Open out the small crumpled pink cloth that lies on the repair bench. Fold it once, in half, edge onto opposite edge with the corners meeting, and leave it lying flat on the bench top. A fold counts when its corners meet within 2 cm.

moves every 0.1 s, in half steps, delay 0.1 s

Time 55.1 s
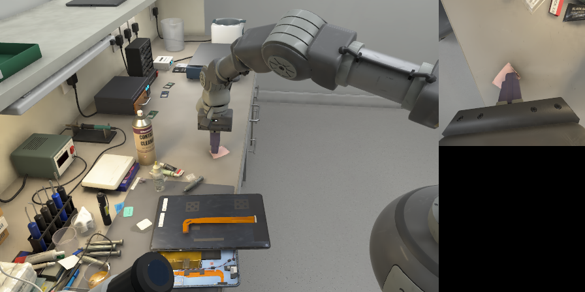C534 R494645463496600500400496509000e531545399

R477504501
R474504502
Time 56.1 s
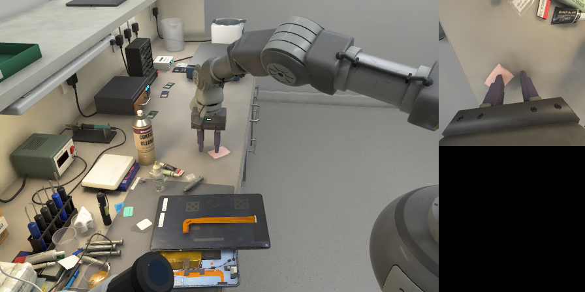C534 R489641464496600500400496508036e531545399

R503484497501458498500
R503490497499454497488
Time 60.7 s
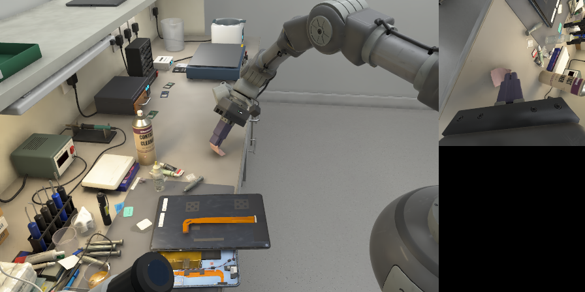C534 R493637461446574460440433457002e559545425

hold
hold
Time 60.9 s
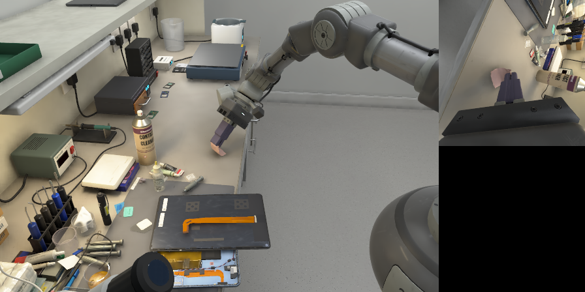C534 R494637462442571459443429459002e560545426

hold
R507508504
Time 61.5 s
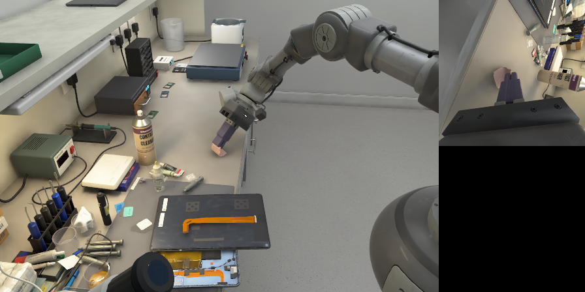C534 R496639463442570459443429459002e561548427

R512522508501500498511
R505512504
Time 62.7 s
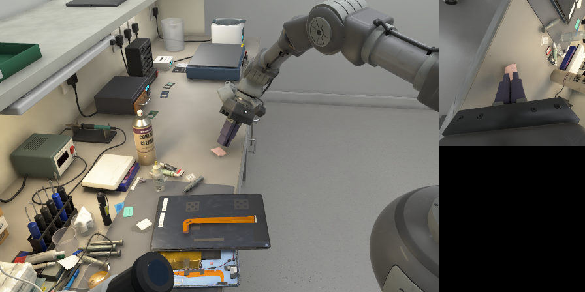C534 R499639465460587471429451450007e552539419

R490494492528500461500
R488494492530500461500
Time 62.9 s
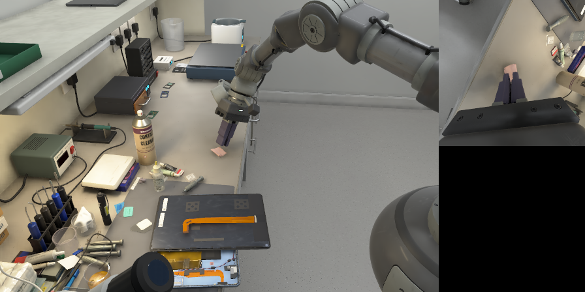C534 R498639465470593478424463446007e547537414

R488492492530500461493
R488492492530500461500
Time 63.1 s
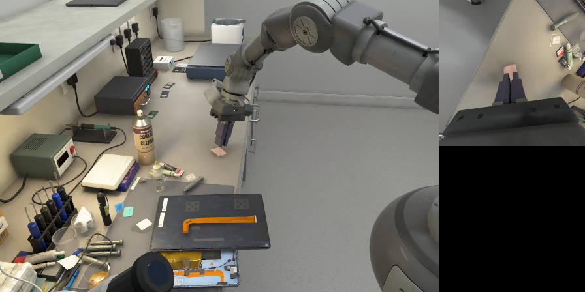C534 R497638464481597486421476444007e542536408

R489492494526500465500
R493494496519500475500
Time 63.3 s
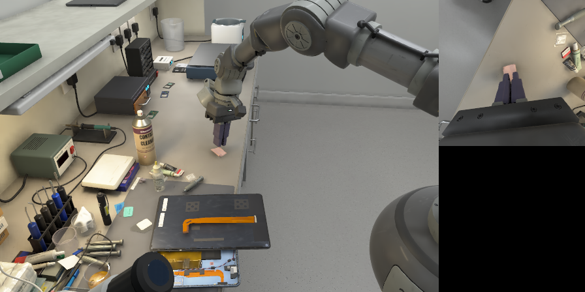C534 R496638463491599493419489443007e537537403

hold
R499496497504500493500
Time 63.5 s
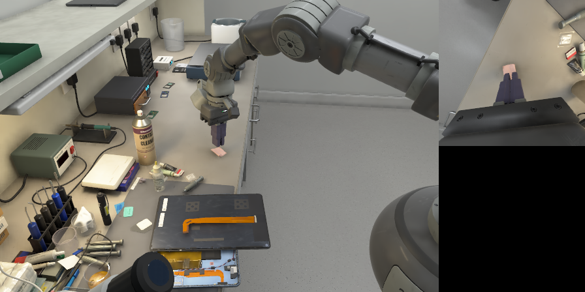C534 R496637463498600499418498442000e535537400

R500498500
hold
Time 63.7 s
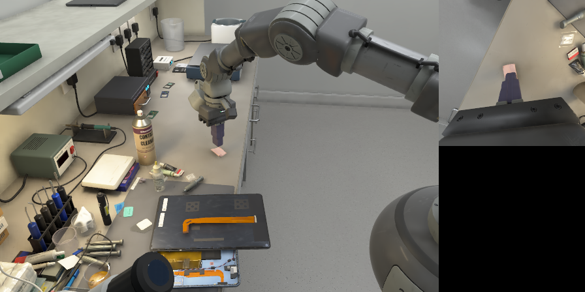C534 R496637463500600500418500442000e534538400

hold
hold
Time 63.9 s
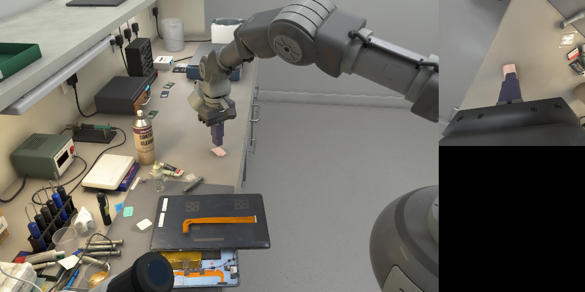C534 R496637463500600500418500442000e534538400

hold
R500514500503500499500
R500530500504498495500
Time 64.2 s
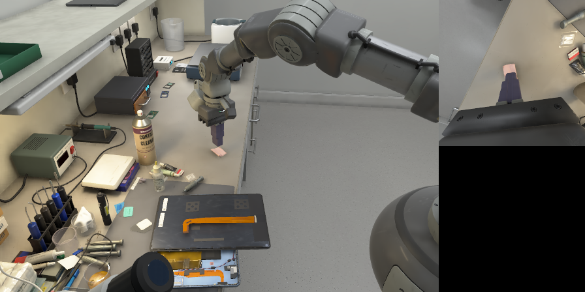C534 R496637463500600500418500442000e534538400

R501536498
R501534498504498495500
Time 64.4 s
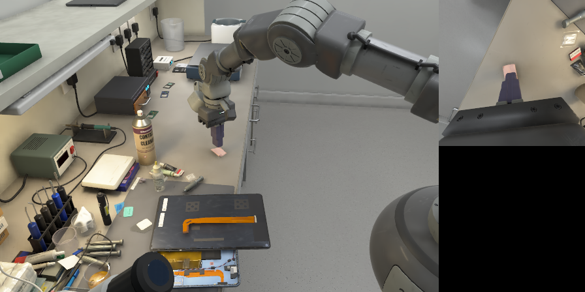C534 R496640463502600501419502442000e533541399

R501528498
R500526500503500499513
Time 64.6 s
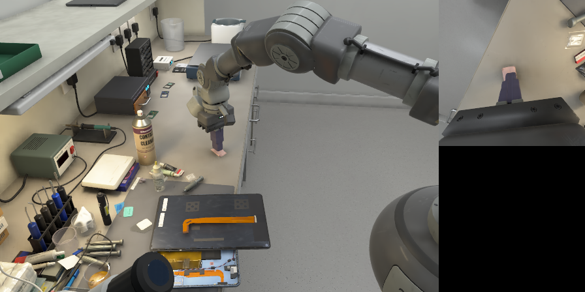C534 R496643463503600502419504442000e533542399

R505518504
R510508508500500500526
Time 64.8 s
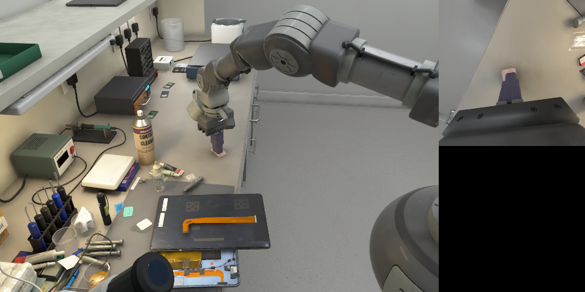C534 R496645463503600503419504442000e532544399

R516502509
R516502509
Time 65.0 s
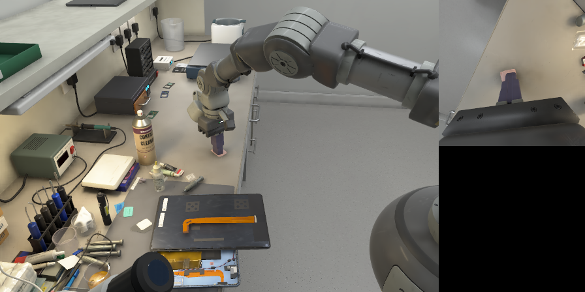C534 R497645464503600503419504442014e533543400

R511504506
hold
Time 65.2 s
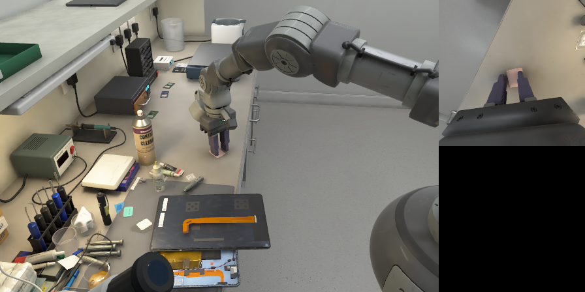C534 R498645464503600502419504441026e533543401

hold
R504504501
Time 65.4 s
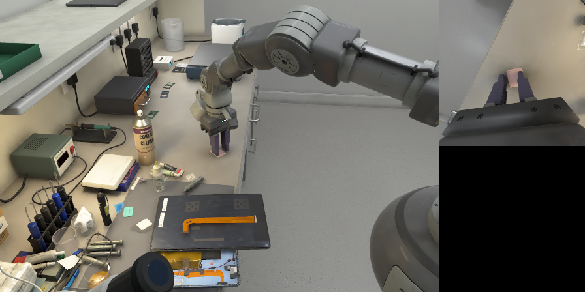C534 R498645465503600502419504441026e533543401

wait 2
R504498501501502498500
R506490502501502498503
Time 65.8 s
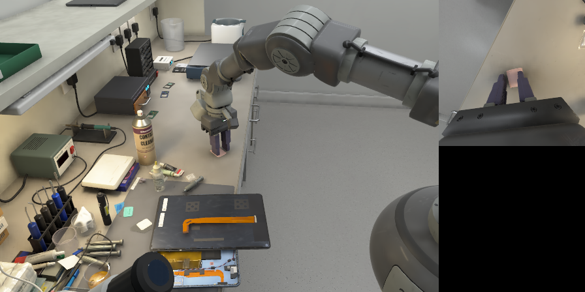C534 R498645465503600502419504442026e533543401

R506470500
R505448497500502500520
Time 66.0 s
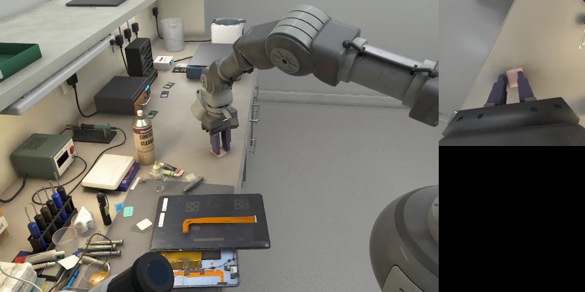C534 R499644465504600502419504442026e534542400

R508424488e500440475
R511410478500500500536
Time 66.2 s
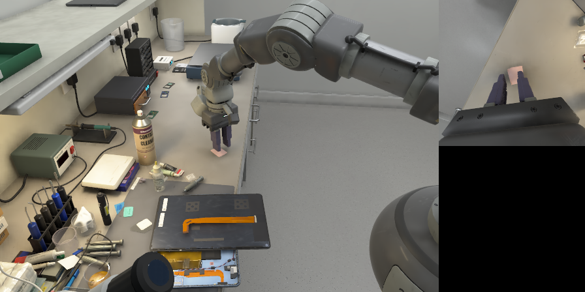C534 R499638464503600502418504442044e534538399

R516404472
R514406469500500500508
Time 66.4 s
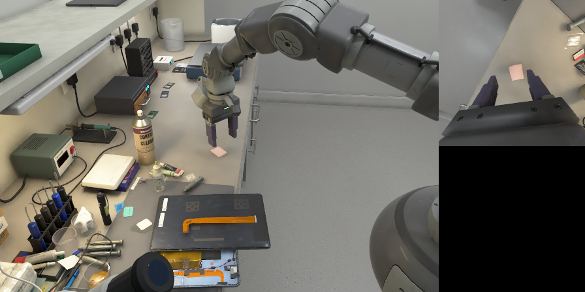C534 R500631462503600503418504442062e534531396

R514420475
R511438480
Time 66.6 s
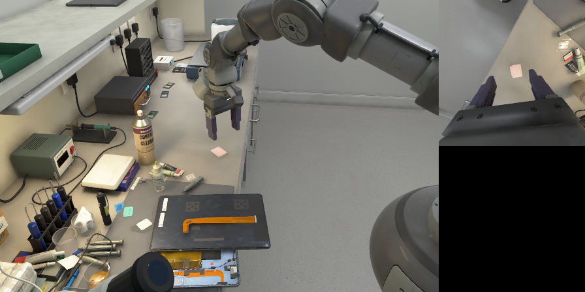C534 R501623460503600503418504442070e535524393

R508462488499500497500
R503480492
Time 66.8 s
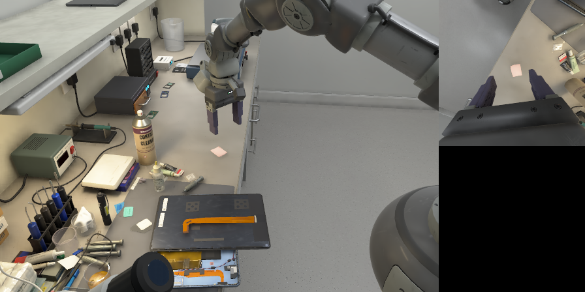C534 R502619459503600503418504442070e536521391

hold
hold
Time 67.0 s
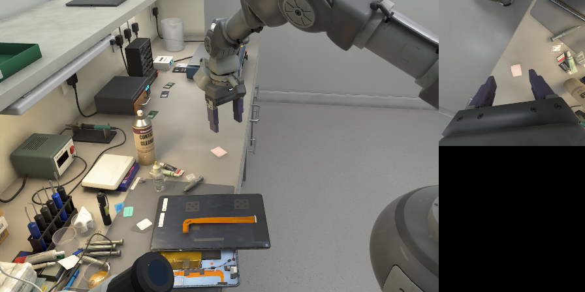C534 R502619458504600503418505442070e536521391

hold
hold
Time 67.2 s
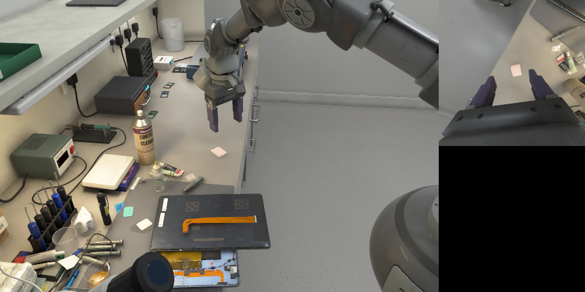C534 R502619458504600502418505442070e536521391

hold
hold
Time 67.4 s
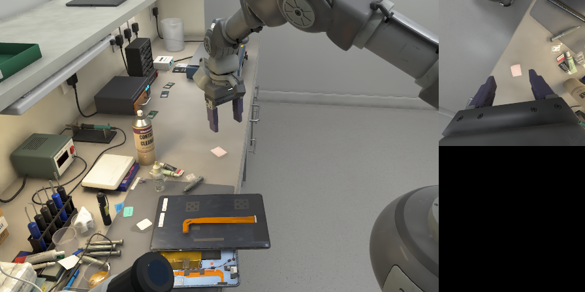C534 R502619458504600502418505442070e536521391

hold
hold
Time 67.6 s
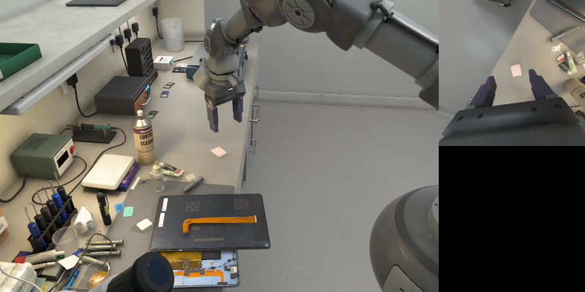C534 R502619458504600502418505442070e536521391

hold
hold
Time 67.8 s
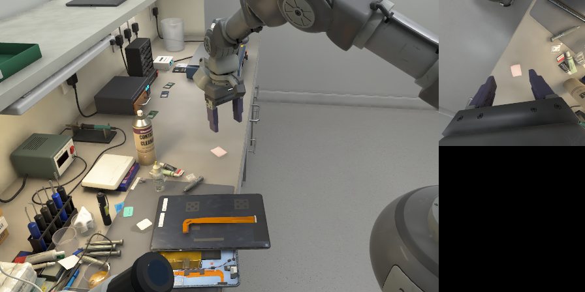C534 R502619458504600502418505442070e536521391

done
